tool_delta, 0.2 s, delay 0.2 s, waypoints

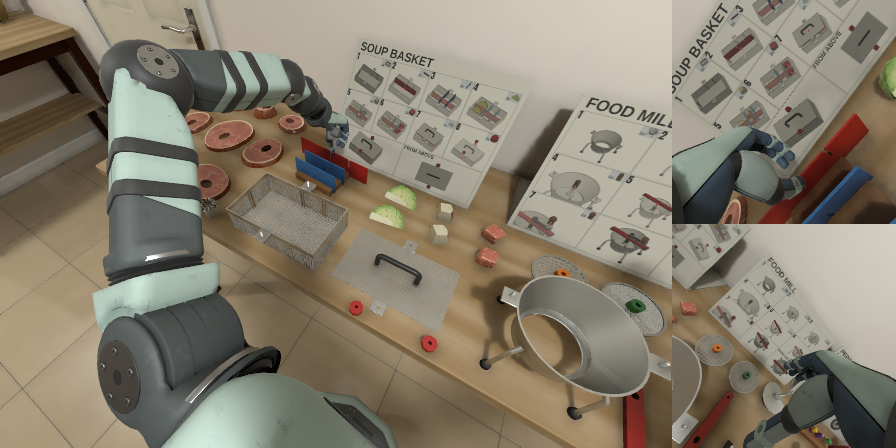R 501 289 104, 0 100 0, 61 0 79, 81, tips 13 -10 103, 18 89 104, 3 89 105, -11 90 102. L 1 462 614, 0 100 0, -60 0 -80, 20, tips 12 -23 104, 20 -56 105, 5 -56 105, -8 -34 56. Base. Head 38 52. Camera 546, 0 79 61, 100 0 0

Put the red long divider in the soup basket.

R501500500500500500500t500500500 L499499521500501501499t500500500i500500500m500500500r500500500 B500500500
